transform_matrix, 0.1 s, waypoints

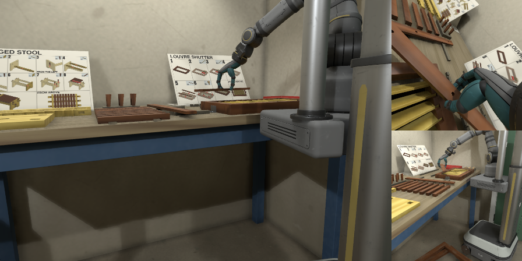R 449 226 886, -1 0 -100, 67 74 0, 32, tips 13 16 105, 17 60 106, 4 60 106. Base. Camera -605 500 893, 98 -13 -17, -14 -99 -2
matrix: -0.741 0.672 -0.008 0.449 0.672 0.741 0.002 0.226 0.008 -0.004 -1.000 0.886; gripper: 0.032; thumb: 0.013 0.016 0.105; index: 0.017 0.060 0.106; middle: 0.004 0.060 0.106
base: 0.000 0.000 0.000

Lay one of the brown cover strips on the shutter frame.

matrix: -0.539 0.843 -0.008 0.460 0.843 0.539 0.008 0.186 0.011 -0.002 -1.000 0.886; gripper: 0.017; thumb: 0.013 0.028 0.102; index: 0.017 0.053 0.104; middle: 0.004 0.055 0.105
base: 0.001 0.000 -0.001
